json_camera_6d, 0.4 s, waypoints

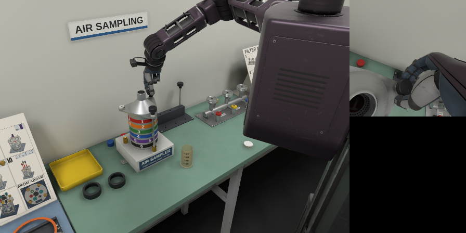R -93 -96 997, 5 92 39, -29 -36 89, 32, tips 12 16 105, 20 61 106, 5 61 105, -8 35 50, -18 34 46. Base. Camera 1487, 1 -84 -54
{"arm": {"position": [-0.093, -0.096, 0.997], "rotation": [-0.957, 0.154, -0.245, -0.285, -0.363, 0.887], "gripper": 0.032, "thumb": [0.012, 0.016, 0.105], "index": [0.020, 0.061, 0.106], "middle": [0.005, 0.061, 0.105], "ring": [-0.008, 0.035, 0.050], "little": [-0.018, 0.034, 0.046]}, "base": [0.000, 0.000, 0.000]}

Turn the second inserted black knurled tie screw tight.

{"arm": {"position": [-0.093, -0.096, 0.997], "rotation": [-0.323, 0.511, -0.797, -0.933, -0.030, 0.359], "gripper": 0.032, "thumb": [0.012, 0.016, 0.105], "index": [0.020, 0.061, 0.105], "middle": [0.005, 0.062, 0.105], "ring": [-0.008, 0.033, 0.053], "little": [-0.018, 0.033, 0.049]}, "base": [0.000, 0.000, 0.000]}
